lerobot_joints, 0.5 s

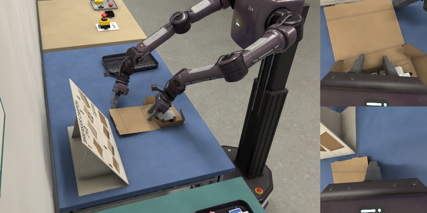R joints 65 8 -102 18 -23 23 -59, 735 -112 18, 47 45 -76, 3 -86 -50, 0. L joints 73 16 -116 78 -27 -33 -57, 578 3 18, 56 -18 -81, -30 -95 0, 48. Torso joints 854. Base. Camera 999 1229 1029, -29 -75 -59, -94 33 4
{"right_j1.pos": 64.5, "right_j2.pos": 7.6, "right_j3.pos": -102.3, "right_j4.pos": 18.4, "right_j5.pos": -22.6, "right_j6.pos": 23.1, "right_j7.pos": -58.8, "right_grip.pos": 0, "left_j1.pos": 72.7, "left_j2.pos": 16.4, "left_j3.pos": -115.7, "left_j4.pos": 77.8, "left_j5.pos": -26.8, "left_j6.pos": -33.4, "left_j7.pos": -56.8, "left_grip.pos": 44, "t1.pos": 854.2, "forward.pos": 0.0, "left.pos": 0.0, "turn_left.pos": 0.0}

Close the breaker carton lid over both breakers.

{"right_j1.pos": 64.3, "right_j2.pos": 6.8, "right_j3.pos": -102.3, "right_j4.pos": 17.8, "right_j5.pos": -22.4, "right_j6.pos": 22.9, "right_j7.pos": -58.6, "right_grip.pos": 0, "left_j1.pos": 72.0, "left_j2.pos": 15.7, "left_j3.pos": -116.2, "left_j4.pos": 76.4, "left_j5.pos": -26.7, "left_j6.pos": -32.0, "left_j7.pos": -57.4, "left_grip.pos": 44, "t1.pos": 853.5, "forward.pos": 0.0, "left.pos": 0.0, "turn_left.pos": 0.0}
